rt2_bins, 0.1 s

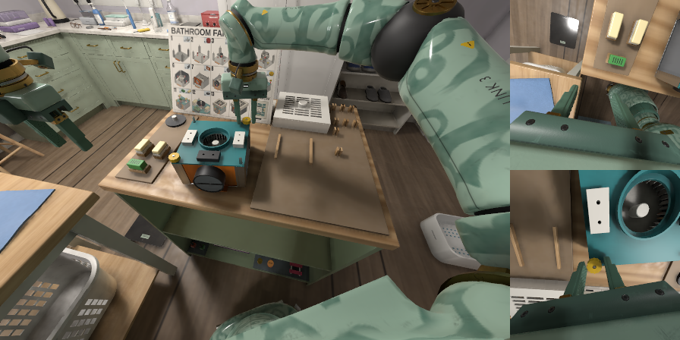R 616 -126 972, 0 0 -100, 20 98 0, 32. L 578 282 1014, 0 0 -100, -47 -88 0, 60. Base. Head -17 50. Camera 186 -22 1262, 61 -19 -77, -29 -96 0

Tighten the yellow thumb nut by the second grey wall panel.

0 128 128 128 128 128 128 180 128 128 128 128 128 128 115 128 128 128 128 128
